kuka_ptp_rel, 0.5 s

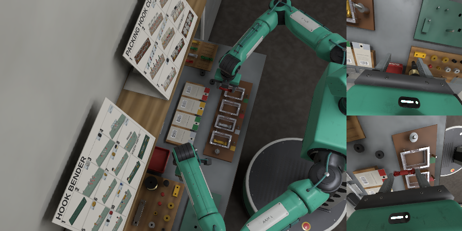R joints 68 43 -79 115 73 -93 -19, 505 -165 76, 1 0 -100, -100 0 -1, 61. L joints 84 54 -91 107 -95 85 -127, 561 281 118, 0 0 -100, -1 100 0, 74. Torso joints 598. Base. Camera 387 742 1755, 17 -38 -91, -95 -31 -4

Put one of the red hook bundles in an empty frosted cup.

R: PTP_REL {A1 -2.31, A2 -8.30, A3 -2.29, A4 2.07, A5 -3.69, A6 -1.28, A7 9.29}
R: GRIP(58.5)
